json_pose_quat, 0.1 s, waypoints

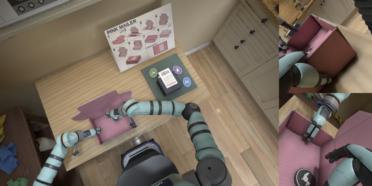R 443 4 963, 0 0 -100, 43 90 0, 81, tips 13 -10 103, 18 88 105, 3 89 105. L 417 170 887, 0 -5 -100, -1 100 -5, 5, tips 12 -46 103, 17 -63 105, 4 -64 104. Base. Camera 262 -54 1940, 24 -12 -96, -45 -89 0
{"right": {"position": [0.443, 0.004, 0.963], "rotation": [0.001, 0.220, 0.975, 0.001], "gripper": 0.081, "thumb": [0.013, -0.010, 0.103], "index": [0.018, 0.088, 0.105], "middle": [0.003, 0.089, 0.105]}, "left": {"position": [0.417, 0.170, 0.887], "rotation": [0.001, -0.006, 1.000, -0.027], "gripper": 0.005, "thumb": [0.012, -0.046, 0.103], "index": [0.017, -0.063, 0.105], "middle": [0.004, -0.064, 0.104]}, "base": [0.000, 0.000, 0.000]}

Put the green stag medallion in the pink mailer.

{"right": {"position": [0.433, -0.035, 0.987], "rotation": [-0.001, 0.259, 0.966, 0.002], "gripper": 0.080, "middle": [0.004, 0.089, 0.105]}, "left": {"position": [0.417, 0.170, 0.884], "rotation": [0.002, -0.006, 1.000, -0.026], "gripper": 0.000, "thumb": [0.014, -0.056, 0.098], "index": [0.018, -0.059, 0.104], "middle": [0.004, -0.063, 0.105]}, "base": [0.000, 0.001, 0.001]}
